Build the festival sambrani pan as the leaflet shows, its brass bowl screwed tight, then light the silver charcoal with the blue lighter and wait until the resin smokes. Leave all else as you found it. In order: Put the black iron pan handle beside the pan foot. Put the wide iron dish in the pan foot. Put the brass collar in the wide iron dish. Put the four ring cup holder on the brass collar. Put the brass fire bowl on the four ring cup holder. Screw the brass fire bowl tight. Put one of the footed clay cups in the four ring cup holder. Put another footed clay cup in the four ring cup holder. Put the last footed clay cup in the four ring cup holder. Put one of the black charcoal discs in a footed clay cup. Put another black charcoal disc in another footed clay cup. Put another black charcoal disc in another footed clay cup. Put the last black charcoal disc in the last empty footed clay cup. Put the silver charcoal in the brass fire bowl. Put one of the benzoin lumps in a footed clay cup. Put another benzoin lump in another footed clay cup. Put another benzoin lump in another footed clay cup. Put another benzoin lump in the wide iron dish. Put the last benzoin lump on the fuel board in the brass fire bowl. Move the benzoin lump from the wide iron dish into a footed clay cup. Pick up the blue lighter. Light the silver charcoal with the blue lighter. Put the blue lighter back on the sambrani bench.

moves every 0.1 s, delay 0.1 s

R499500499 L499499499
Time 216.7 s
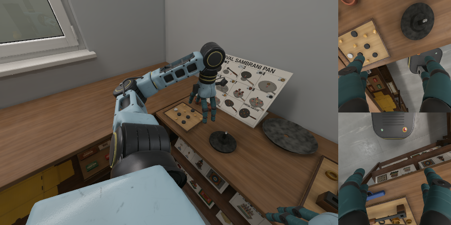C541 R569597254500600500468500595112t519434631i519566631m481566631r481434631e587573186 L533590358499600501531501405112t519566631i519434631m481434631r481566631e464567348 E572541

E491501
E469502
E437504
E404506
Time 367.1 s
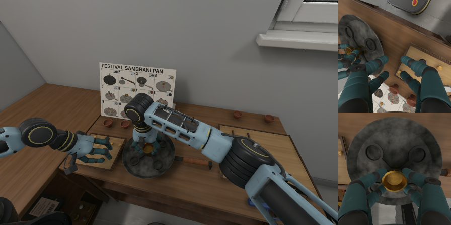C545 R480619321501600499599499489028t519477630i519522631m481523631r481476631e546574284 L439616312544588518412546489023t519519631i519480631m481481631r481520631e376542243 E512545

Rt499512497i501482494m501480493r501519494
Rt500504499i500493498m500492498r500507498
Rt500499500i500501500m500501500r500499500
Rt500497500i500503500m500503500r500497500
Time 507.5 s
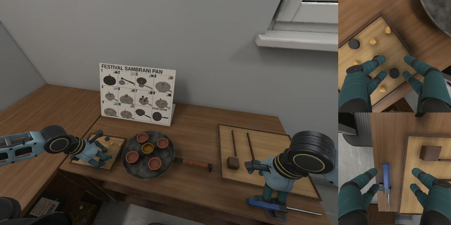C545 R576617285500600501517499599065t519459632i519541631m481541631r481459631e626562227 L428635321525594523567501426035t519526631i519475631m481475631r481525631e375545255 E512545

hold
hold
hold
L500501500
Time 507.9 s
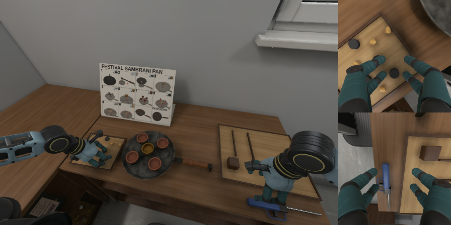C545 R576617285500600501517499598065t519459632i519541631m481541631r481459631e626562227 L428634321525594523567501426035t519526631i519475631m481475631r481525631e375545255 E512545

hold
L500502499
L500502499
L501503499
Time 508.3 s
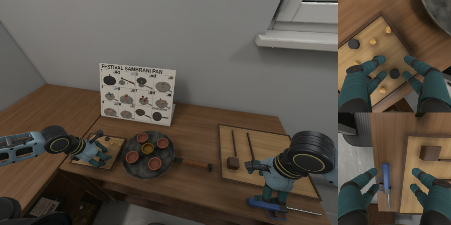C545 R576617285500600501517499598065t519459632i519541631m481541631r481459631e626562227 L428635322525594523567501426035t519526631i519475631m481475631r481525631e375545255 E512545

hold
L500499499
hold
hold
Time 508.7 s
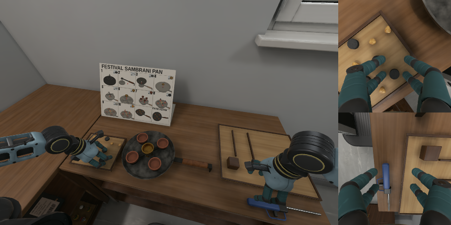C545 R572620286500600501516499599065t519459632i519541631m481541631r481459631e623565228 L424639320524594524568501426035t519526631i519475631m481475631r481525631e372549253 E512545

hold
hold
hold
Lt500496500i500504500m500503500r500496500
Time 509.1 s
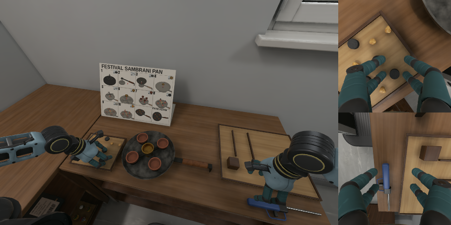C545 R576617285500600501517499598065t519459632i519541631m481541631r481459631e626562227 L428635322525594523567501426035t519526631i519475631m481475631r481525631e375545255 E512545

Lt500495500i500505500m500505500r500495500
Lt500495500i500505500r500495500
Lt500495500i500505500m500505500r500495500
Lt500495500i500505500m500505500r500495500
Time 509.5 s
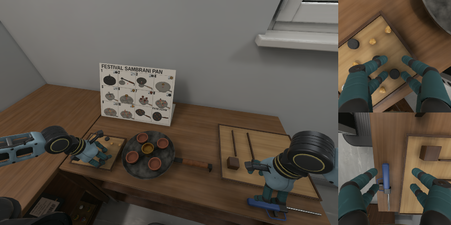C545 R576617285500600501517499598065t519459632i519541631m481541631r481459631e626562227 L428635322525594523567501426025t519521631i519479631m481479631r481520631e375545255 E512545

Lt500495500i500505500m500505500r500495500
Lt500495500i500505500m500505500r500495500
Lt500495500i500505500m500499500r500499500
Lt500495500i500505500m500499500r500500499
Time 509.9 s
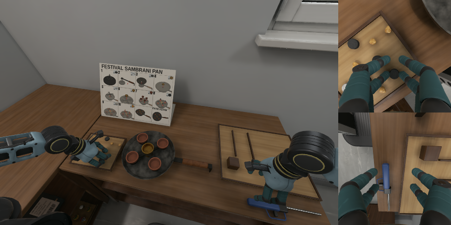C545 R576617285500600501517499598065t519459632i519541631m481541631r481459631e626562227 L428635322525594523567501426012t519514631i519486631m481482631r481517632e375545255 E512545

Lt500495500i500505500
Lt500495500i500505500
Lt500495500i500505500
Lt500495500i500505500r500501500
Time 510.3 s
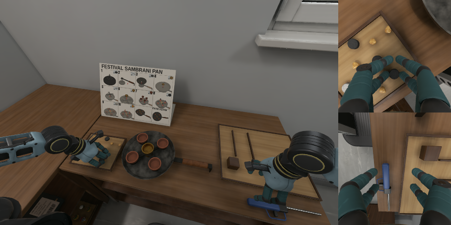C545 R576617285500600501517499598065t519459632i519541631m481541631r481459631e626562227 L428635322525594523567501426002t519508631i519491631m481481631r481517631e375545255 E512545

Lt500499499i500501499m500502499r500499500
Lt500497498i500505497m500507498r500494498
Lt500496497i500507496m500509497r500492497
Li500507497r500492498
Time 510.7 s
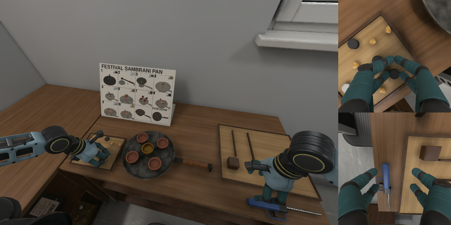C545 R576617285500600501517499598065t519459632i519541631m481541631r481459631e626562227 L428635322525594523567501426000t519506630i519493630m481483631r481517630e375545255 E512545

Lr500493498
Lm500507498
hold
hold
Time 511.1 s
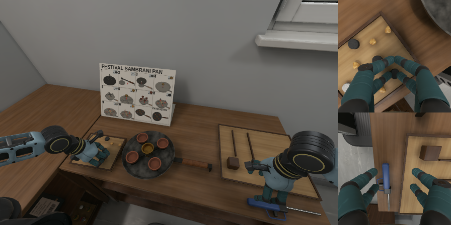C545 R572620286500600501516499599065t519459632i519541631m481541631r481459631e623565228 L424638320524594524568501426000t519506630i519493630m481488629r481511629e372549253 E512545

hold
hold
hold
hold
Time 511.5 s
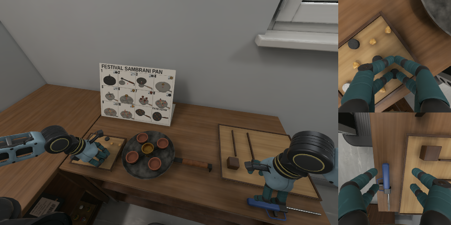C545 R572620286500600501516499599065t519459632i519541631m481541631r481459631e623565228 L424638320524594524568501426000t519506630i519493630m481490629r481511629e372549253 E512545

hold
hold
hold
hold
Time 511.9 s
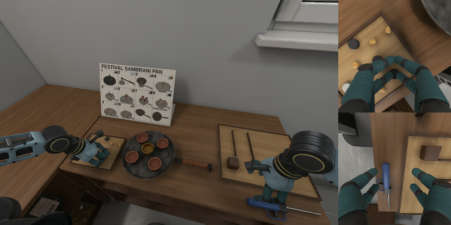C545 R572620286500600501516499599065t519459632i519541631m481541631r481459631e623565228 L424638320524594524568501426000t519506630i519493630m481490629r481511629e372549253 E512545

hold
hold
hold
hold
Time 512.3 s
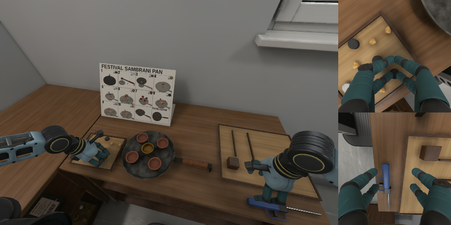C545 R572620286500600501516499599065t519459632i519541631m481541631r481459631e623565228 L424638320524594524568501426000t519506630i519493630m481490629r481511629e372549253 E512545

hold
hold
hold
hold
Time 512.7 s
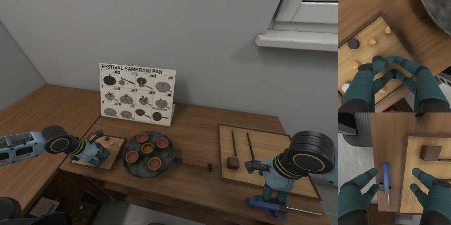C545 R572620286500600501516499599065t519459632i519541631m481541631r481459631e623565228 L424638320524594524568501426000t519506630i519493630m481490629r481511629e372549253 E512545

hold
hold
hold
hold
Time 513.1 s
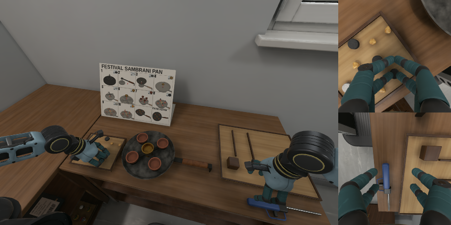C545 R572620286500600501516499599065t519459632i519541631m481541631r481459631e623565228 L424638320525594524568501426000t519506630i519493630m481490629r481511629e372549253 E512545

hold
hold
hold
hold
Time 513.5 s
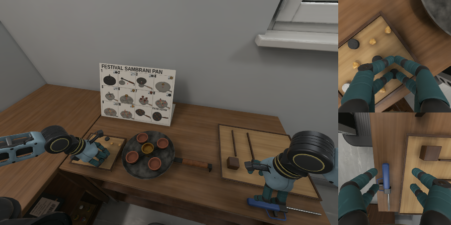C545 R572620286500600501516499599065t519459632i519541631m481541631r481459631e623565228 L424638320525594524568501426000t519506630i519493630m481490629r481511629e372549253 E512545

hold
hold
hold
hold
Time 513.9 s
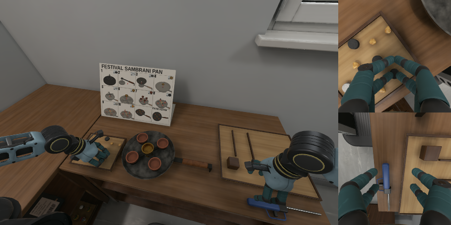C545 R572620286500600501516499599065t519459632i519541631m481541631r481459631e623565228 L424638320524594524568501426000t519506630i519493630m481490629r481511629e372549253 E512545

hold
hold
hold
hold
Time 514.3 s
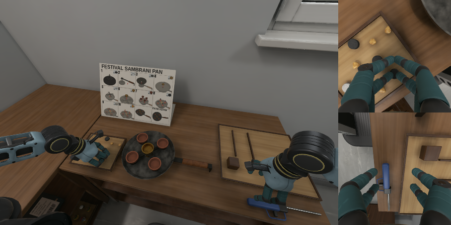C545 R572620286500600501516499599065t519459632i519541631m481541631r481459631e623565228 L424638320524594524568501426000t519506630i519493630m481490629r481511629e372549253 E512545

hold
L500494499t500498499i500505498m500501500r500499500
L500487500t500507501i500495500m500493501r500507501
L501482500t500519501i500482501m500484502r500516502
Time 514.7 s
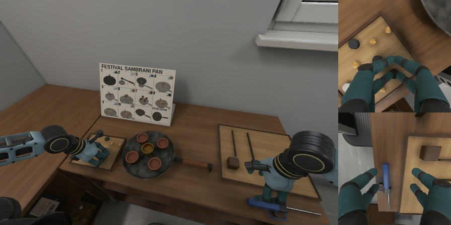C545 R576617286500600501517499598065t519459632i519541631m481541631r481459631e626562227 L428634322525594523567501426000t519506630i519493630m481489629r481511629e375545255 E512545

L501482499t500522501i500476501m500480502r500520502
L501488498t500518500
hold
hold
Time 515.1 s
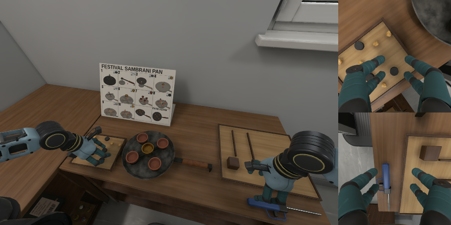C545 R576617285500600501517499598065t519459632i519541631m481541631r481459631e626562227 L428629322525594524567501426041t519529631i519472631m481471631r481529631e375543253 E512545

hold
L500499499
hold
Lt500502501i500498501m500498501r500502501
